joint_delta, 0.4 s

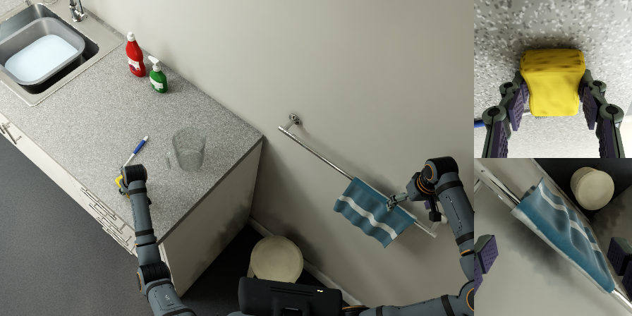R joints 7 125 97 125 -93 6, 404 -453 295, 0 0 -100, 0 100 0, 106. L joints 45 19 67 5 -93 25, 666 415 26, 31 21 -93, -57 82 0, 49. Torso joints 705. Camera -105 162 1505, 50 -8 -86, -9 -100 5

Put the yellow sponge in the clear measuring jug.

R499504500502502505500 L507500501501493502488
